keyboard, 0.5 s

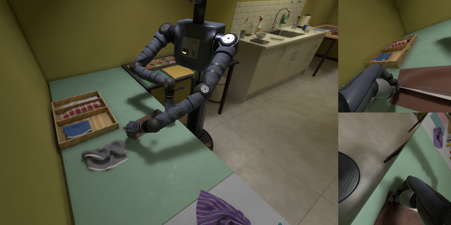R 2 699 878, -34 90 25, 44 39 -81, 0, tips 10 53 122, 20 43 123, 3 56 129, -12 47 122, -28 49 109. L -200 700 714, -22 92 33, 93 30 -22, 0, tips 14 -41 125, 20 -50 125, 5 -47 125, -13 -47 121, -28 -49 109. Base. Camera 732, 1 61 79, 100 -2 0

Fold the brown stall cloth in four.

R> a2 w1 q3 L> d8 f2 s12 q3
